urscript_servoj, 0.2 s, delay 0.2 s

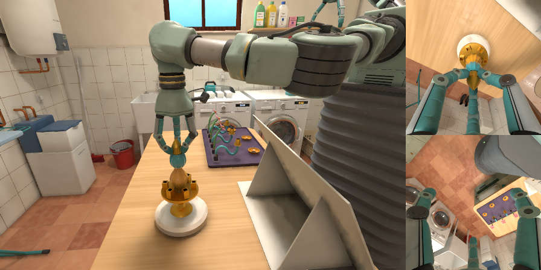R joints 130 30 -81 100 -104 141 115, 362 -126 570, 0 0 -100, 0 100 0, 142, tips 0 -82 147, 71 41 147, -71 41 147. L joints 112 112 -101 83 -141 122 146, 172 727 233, 0 0 -100, -80 -60 0, 22, tips 0 18 148, 16 -9 147, -18 -11 148. Torso joints 506. Base. Camera -266 885 452, 82 -44 -38, -48 -88 -2
servoj([2.2655, 0.5295, -1.4175, 1.7418, -1.8102, 2.4643, 2.0067]) # right
rq_move(0) # right
set_thumb([0.000, -0.082, 0.147]) # right
set_index([0.071, 0.041, 0.147]) # right
set_middle([-0.071, 0.041, 0.147]) # right
servoj([1.9575, 1.9531, -1.7604, 1.4525, -2.4645, 2.1272, 2.5497]) # left
rq_move(216) # left
set_thumb([0.000, 0.018, 0.148]) # left
set_index([0.016, -0.009, 0.147]) # left
set_middle([-0.018, -0.011, 0.148]) # left
set_torso([0.506])
set_base([0.000, 0.000, 0.0000])

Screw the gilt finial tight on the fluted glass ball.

servoj([2.2660, 0.5299, -1.4182, 1.7412, -1.8103, 2.4646, 2.0054]) # right
servoj([1.9415, 1.9513, -1.7574, 1.4554, -2.4528, 2.1140, 2.4710]) # left
rq_move(247) # left
set_thumb([0.000, 0.000, 0.137]) # left
set_index([-0.003, 0.002, 0.133]) # left
set_middle([0.006, 0.003, 0.132]) # left
set_base([0.000, 0.000, -0.0004])
